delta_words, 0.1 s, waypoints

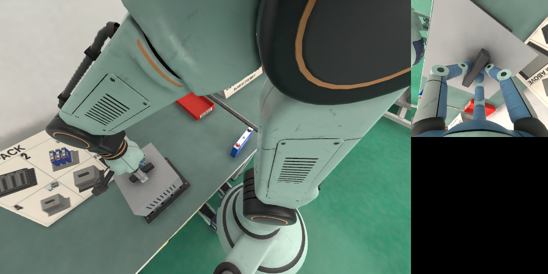R -216 448 155, 0 100 0, -69 0 72, 7, tips 0 -22 146, 4 3 146, -6 3 145. Base. Camera 650, 0 84 54, 100 0 0

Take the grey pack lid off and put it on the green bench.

R up 50 tipaway 0 open 18t500525487i468481470m529483474 B500500500
